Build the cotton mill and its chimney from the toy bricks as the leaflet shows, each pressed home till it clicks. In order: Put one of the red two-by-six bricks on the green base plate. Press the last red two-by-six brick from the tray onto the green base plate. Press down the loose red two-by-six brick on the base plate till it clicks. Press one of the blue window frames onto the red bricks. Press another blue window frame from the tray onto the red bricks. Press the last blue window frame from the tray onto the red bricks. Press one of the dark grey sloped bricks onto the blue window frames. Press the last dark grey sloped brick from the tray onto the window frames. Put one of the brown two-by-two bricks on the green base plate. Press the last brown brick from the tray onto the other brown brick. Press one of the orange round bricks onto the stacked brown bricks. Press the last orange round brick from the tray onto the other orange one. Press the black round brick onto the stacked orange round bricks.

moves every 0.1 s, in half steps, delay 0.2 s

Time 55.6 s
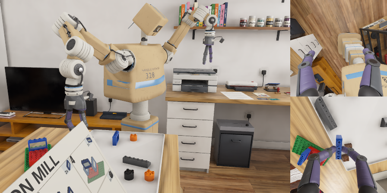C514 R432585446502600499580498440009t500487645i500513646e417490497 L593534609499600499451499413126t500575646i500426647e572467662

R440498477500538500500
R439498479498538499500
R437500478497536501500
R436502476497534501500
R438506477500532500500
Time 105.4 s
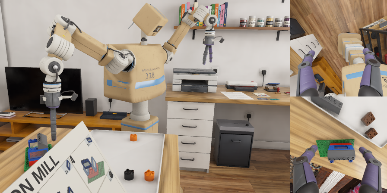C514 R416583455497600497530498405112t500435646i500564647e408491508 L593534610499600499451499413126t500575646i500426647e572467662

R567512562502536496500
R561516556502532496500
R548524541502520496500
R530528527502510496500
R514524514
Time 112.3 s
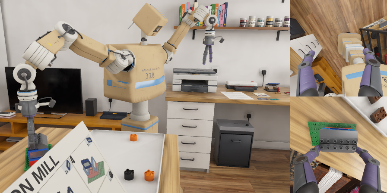C514 R397588442500600499542499409089t500445646i500551646e414498495 L593534609499600499451499413126t500575646i500426647e572467662

R498502506
R495500511
R497500514
R499502508
R502502501
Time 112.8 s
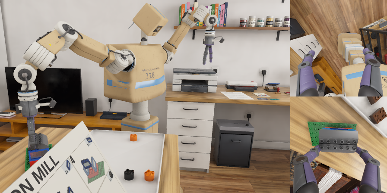C514 R397588443501600499542499409089t500446646i500551646e413498496 L593534609499600499451499413126t500575646i500426647e572467662

R502502494
R504504491
R502508496
R498512504
R498514506
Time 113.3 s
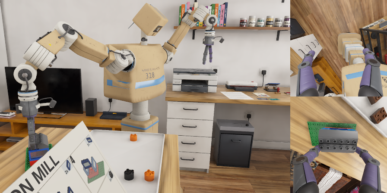C514 R397588442500600500542500409089t500444646i500550646e414499494 L593534609499600499451499413126t500575646i500426647e572467661

R498514506
hold
hold
R498506504
R500502504
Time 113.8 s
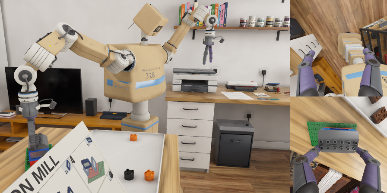C514 R397589442500600499542499409089t500446645i500551646e413500495 L593534610499600499451499413126t500575646i500426647e572467662

R500502504
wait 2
R498500504t500514501i500477499
Rt500499500i500500501
R498498504t500498500i500502500
R498494504t500496500i500504500
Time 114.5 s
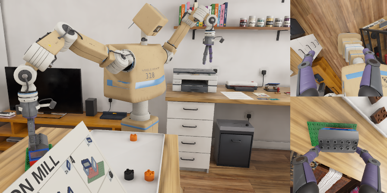C514 R397589442501600500542499409090t500444646i500551646e413499495 L593534609499600499451499413126t500575646i500426647e572467662

R498478504t500491500i500509500
R503460503500498500500t500492500i500510500
R519446501500492500500t500497500i500507500
R538444498500484500500i500502500
R555464492500474500500
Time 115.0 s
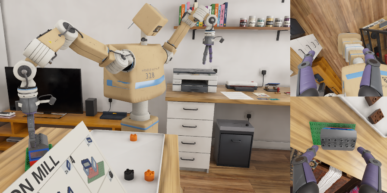C514 R398583442500600500544499410110t500436646i500562646e415495496 L593533609499600499451499413126t500575646i500426647e572467662

R565486490500464500500
R567504491501462498500
R567508489501460498500
R565512490500462500500
R567514491498460499500t500501500e522496483
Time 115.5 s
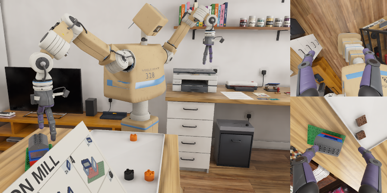C514 R415580439500600500568500427108t500437646i500562646e420491494 L593534609499600499451499413126t500575646i500426647e572467662

R566516493499462497500
R563518494501462498500
R561522493501464498500
R558524491498466499500
R546528493498478499500
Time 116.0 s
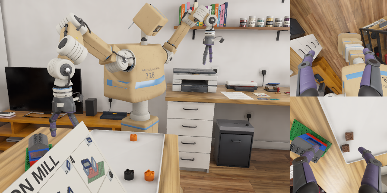C514 R432585436501600501589500454108t500438646i500562646e426491489 L593534609499600499451499413126t500575646i500426647e572467662

R534530497498488499500
R518524499
R506516500
hold
hold
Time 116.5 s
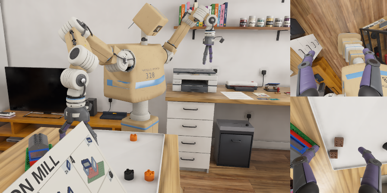C514 R440592434501600500594499465108t500438646i500562646e428495486 L593534609499600499451499413126t500575646i500426647e572467662

hold
Rt500506500i500494500
Rt500512500i500488500
Ri500488500
Rt500508500i500488500
Rt500504500i500488500
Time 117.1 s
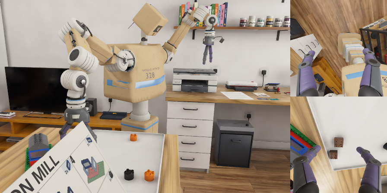C514 R440592434501600500594499465088t500448646i500553646e428496485 L593534609499600499451499413126t500575646i500426647e572467662

Rt500504500i500488500
Rt500505500i500488500
Rt500508500i500489500
Rt500508500i500495500
Rt500509500i500495500
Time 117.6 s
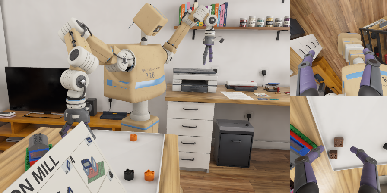C514 R440592434501600500594499465064t500455646i500536646e428496485 L593534609499600499451499413126t500575646i500426647e572467662

Rt500502500i500496499
Rt500509499i500483497
Rt500504500i500499500
Rt500504501
R498500504t500502501
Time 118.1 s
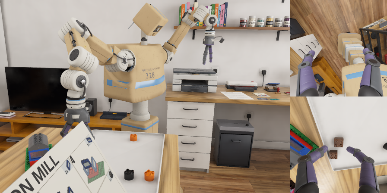C514 R440592434501600500594499465041t500466645i500524645e428496485 L593534609499600499451499413126t500575646i500426647e572467662

R498512504
R501524503t500501500
R501534503
R501536503
R501532503
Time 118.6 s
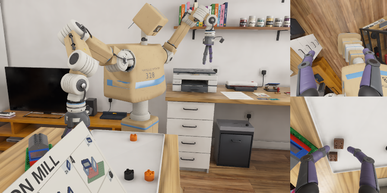C514 R440597434501600500594499465047t500468646i500531646e428499484 L593534609499600499451499413126t500575646i500426647e572467662

R500522504
R500510504
R500502504500500500500
hold
hold
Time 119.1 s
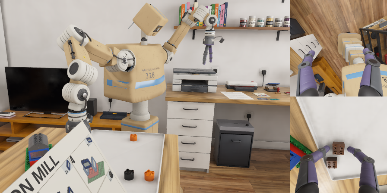C514 R441603434501600500594499465047t500468646i500531646e427502482 L593534609499600499451499413126t500575646i500426647e572467662

Rt500505500i500496500
hold
Rt500505500i500496500
Rt500505500i500496500
Rt500505500i500496500
Rt500505500i500496500
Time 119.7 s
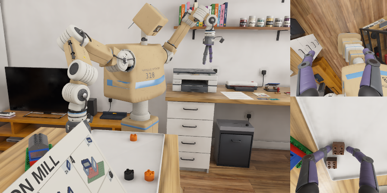C514 R441603434501600500594499465038t500473646i500528646e427502482 L593534609499600499451499413126t500575646i500426647e572467662

Rt500505500i500496500
Rt500505500i500496500
R499494502t500504499i500495499
R499484502t500513495i500481493
R498472504t500521490i500468485
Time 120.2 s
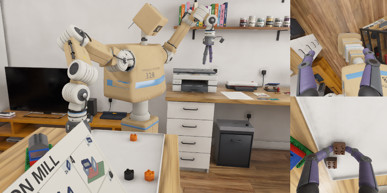C514 R441603434501600500594499465028t500479647i500524647e427502482 L593534609499600499451499413126t500575646i500426647e572467662

R500456504t500523489i500464483
R498446504t500524489
R498448504
R499456502
R499474502
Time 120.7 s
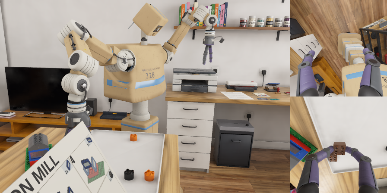C514 R441593434501600500594499465025t500481645i500523646e428496485 L593534609499600499451499413126t500575646i500426647e572467662

hold
hold
R495498522
R491498544
R485498567500496500500
